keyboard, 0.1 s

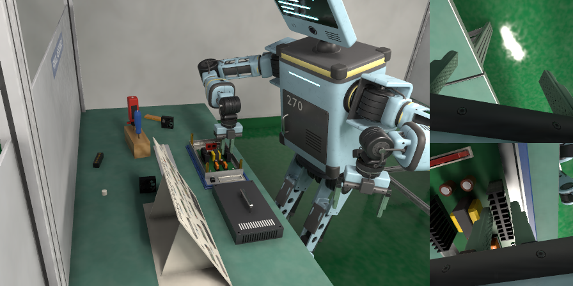R 93 746 1358, 1 100 -1, 96 0 28, 25. L 441 622 833, 0 100 -1, 97 0 -24, 110. Base. Camera 806, 3 46 89, 100 -6 0

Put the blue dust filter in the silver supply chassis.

R> a1 r10 s2
